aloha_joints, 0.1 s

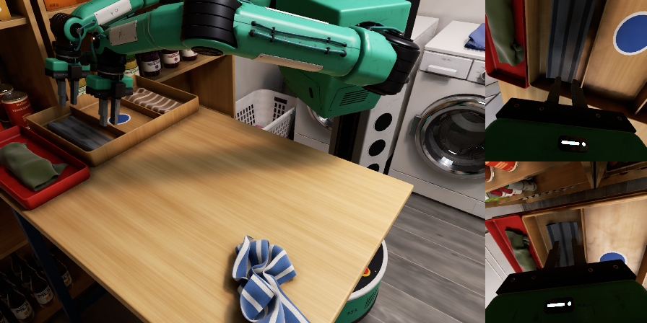R joints 104 35 -113 71 -76 63 -88, 778 -255 79, 26 14 -96, -82 -50 -29, 23. L joints 108 -4 -116 70 100 -74 11, 675 -84 78, 26 13 -96, -82 -49 -29, 21. Torso joints 555. Base. Camera 645 849 551, -29 -76 -58, -93 36 -1
[1.887, -0.065, -2.017, 1.219, 1.741, -1.295, 0.196, 0.19, 1.815, 0.607, -1.966, 1.242, -1.330, 1.102, -1.535, 0.21, 0.555, 0.000, 0.000, 0.000]

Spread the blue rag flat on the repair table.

[1.903, -0.041, -1.978, 1.190, 1.828, -1.336, 0.129, 0.19, 1.844, 0.559, -1.961, 1.176, -1.282, 1.225, -1.561, 0.23, 0.555, 0.000, 0.000, 0.000]
